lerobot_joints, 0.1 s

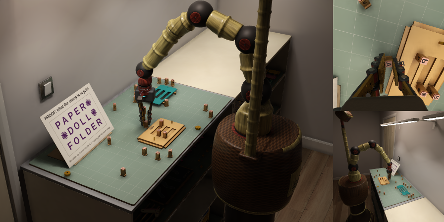R joints -2 13 47 84 0 35 76, 572 24 960, 0 0 -100, -96 -29 1, 16. Torso joints 329. Base. Camera -510 1759 2228, 42 -75 -51, -87 -49 0
{"j1.pos": -2.5, "j2.pos": 13.0, "j3.pos": 47.1, "j4.pos": 84.5, "j5.pos": -0.3, "j6.pos": 35.4, "j7.pos": 75.8, "grip.pos": 12, "t1.pos": 329.2, "forward.pos": 0.0, "left.pos": 0.0, "turn_left.pos": 0.0}

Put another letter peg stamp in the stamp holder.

{"j1.pos": -2.5, "j2.pos": 13.0, "j3.pos": 47.1, "j4.pos": 84.5, "j5.pos": -0.3, "j6.pos": 35.4, "j7.pos": 75.8, "grip.pos": 8, "t1.pos": 329.2, "forward.pos": 0.2, "left.pos": 0.1, "turn_left.pos": 0.0}
